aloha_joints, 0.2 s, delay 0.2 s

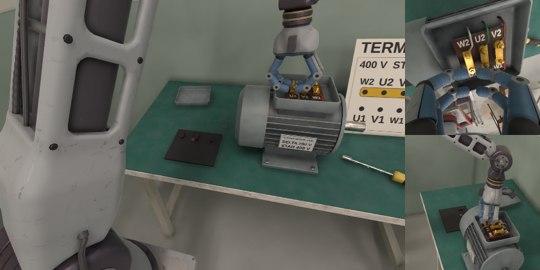R joints 27 27 89 -12 70 82, 788 -295 234, -17 -14 -98, -22 -96 17, 12, tips 19 -14 130, 18 14 131, -18 14 131, -18 -13 131. Torso joints 305. Base. Camera 275 -214 535, 70 23 -68, 25 -96 -7
[0.466, 0.463, 1.560, -0.214, 1.222, 1.423, 0.09, 0.019, -0.014, 0.130, 0.018, 0.014, 0.131, -0.018, 0.014, 0.131, -0.018, -0.013, 0.131, 0.305, 0.000, 0.000, 0.000]

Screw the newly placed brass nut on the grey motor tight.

[0.482, 0.389, 1.679, -0.249, 1.006, 0.655, 0.09, 0.019, -0.014, 0.130, 0.018, 0.014, 0.131, -0.018, 0.014, 0.131, -0.018, -0.014, 0.131, 0.305, 0.000, 0.000, 0.000]
